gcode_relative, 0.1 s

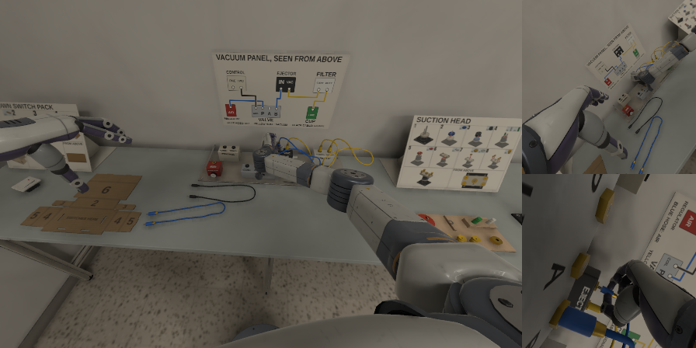R 793 -269 96, 38 -88 -28, 92 39 3, 0, tips 19 35 107, 19 55 108, 7 45 62, -10 43 56, -22 42 51. L 459 220 377, 26 -22 -94, -72 60 -34, 96, tips 15 12 123, 21 -106 124, 4 -106 125, -13 -107 122, -28 -104 102. Base. Head -13 46. Camera 128 -19 616, 68 -16 -72, -23 -97 0

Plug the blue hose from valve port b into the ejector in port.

T1 G91 G1 X0.2 Y0.0 Z-2.1 A0.0 B0.0 C0.0 S0.0
